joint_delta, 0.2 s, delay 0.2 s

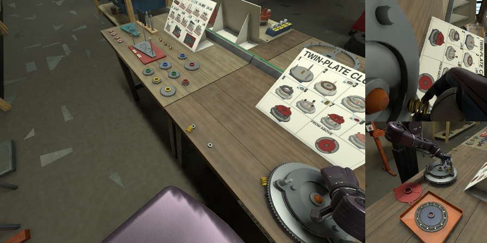R joints 89 48 -123 119 5 -60 45, 529 -167 950, 56 -47 -68, 64 77 0, 9, tips 13 24 104, 13 53 105, 6 37 52, -9 36 47, -18 35 43. Torso joints 722. Base. Head 50 55. Camera 97 53 1433, 37 44 -82, 77 -64 0

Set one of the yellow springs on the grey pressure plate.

R497500500500497498501491t502515496i502487495m500500500r500500500l500500500 B500500500
